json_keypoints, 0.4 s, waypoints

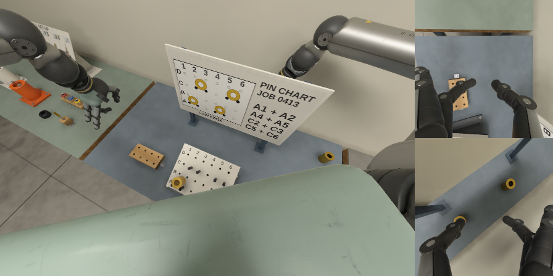R 518 -329 1023, 10 34 -93, 92 33 22, 70, tips 0 -44 145, 23 102 129, 0 43 146, -23 102 129. L 579 281 1083, 36 3 -93, 67 -70 23, 28, tips 0 23 145, 23 -99 132, 0 -22 146, -23 -103 129. Base. Camera 120 -13 1512, 48 -10 -87, -20 -98 0
{"right": {"points": [505.9, -370.7, 1135.5, 476.6, -344.4, 1013.6, 558.8, -314.3, 1033.3], "thumb": [0.0, -44.4, 144.8], "index": [23.0, 102.4, 129.4], "middle": [0.0, 43.0, 146.3], "ring": [-23.0, 102.3, 129.5]}, "left": {"points": [536.1, 277.2, 1194.5, 594.9, 264.6, 1088.0, 562.8, 298.0, 1077.0], "thumb": [0.0, 23.2, 144.5], "index": [23.0, -98.9, 132.5], "middle": [0.0, -22.0, 146.2], "ring": [-23.0, -102.8, 128.8]}, "base": [0.0, 0.0, 0.000]}

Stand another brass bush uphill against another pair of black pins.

{"right": {"points": [474.0, -409.8, 1016.9, 422.6, -390.2, 901.0, 510.5, -368.4, 901.1], "thumb": [0.0, -44.3, 144.9], "index": [23.0, 102.6, 129.7], "middle": [0.0, 43.3, 146.3], "ring": [-23.0, 102.6, 129.6]}, "left": {"points": [536.0, 277.3, 1194.7, 595.1, 264.2, 1088.3, 562.5, 298.2, 1077.0], "thumb": [0.0, 24.0, 144.5], "index": [23.0, -103.2, 128.2], "middle": [0.0, -22.8, 146.2], "ring": [-23.0, -102.9, 128.7]}, "base": [0.0, 0.1, 0.000]}
